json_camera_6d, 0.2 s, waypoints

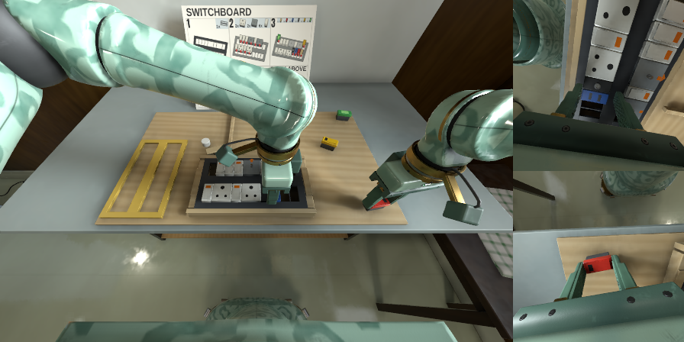R 273 65 379, 0 59 81, -98 15 -10, 44. L 33 37 388, 0 58 81, 0 -81 58, 54. Base. Head 0 54. Camera 1198, 0 -58 -81
{"right": {"position": [0.273, 0.065, 0.379], "rotation": [0.185, 0.795, -0.578, -0.983, 0.153, -0.105], "gripper": 0.044}, "left": {"position": [0.033, 0.037, 0.388], "rotation": [-1.000, 0.002, 0.001, -0.001, -0.814, 0.581], "gripper": 0.054}, "base": [0.000, 0.000, 0.000], "head": [0.000, 0.950]}

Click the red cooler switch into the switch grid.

{"right": {"position": [0.239, 0.053, 0.370], "rotation": [0.401, 0.740, -0.539, -0.916, 0.328, -0.231], "gripper": 0.035}, "left": {"position": [-0.001, 0.017, 0.382], "rotation": [-1.000, 0.000, 0.001, 0.000, -0.814, 0.582], "gripper": 0.060}, "base": [0.000, 0.000, 0.000], "head": [0.000, 0.950]}
